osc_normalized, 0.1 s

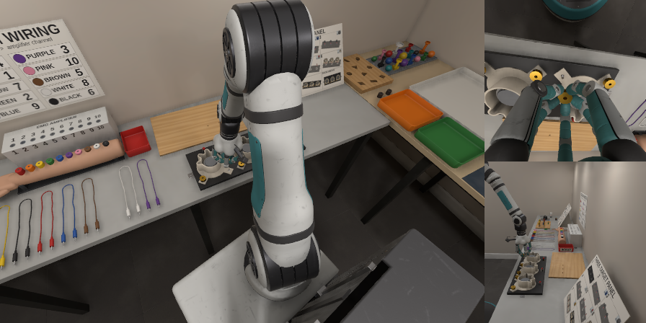R 474 -140 86, 9 6 -99, 83 54 11, 19, tips 0 -17 147, 16 -6 146, 10 14 146, -10 14 147, -16 -5 146. Base. Head -37 54. Camera 0 142 816, 47 -36 -80, -60 -80 0

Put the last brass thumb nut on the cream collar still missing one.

[-0.008, -0.004, -0.029, 0.000, 0.000, 0.000, 0.95, 0.000, 0.000, 0.000, 0.000, 0.000, 0.000, 0.000, 0.000, 0.000, 0.000, 0.000, 0.000, 0.000, 0.000, 0.000, 0.000, 0.000, 0.000, 0.000, 0.000]
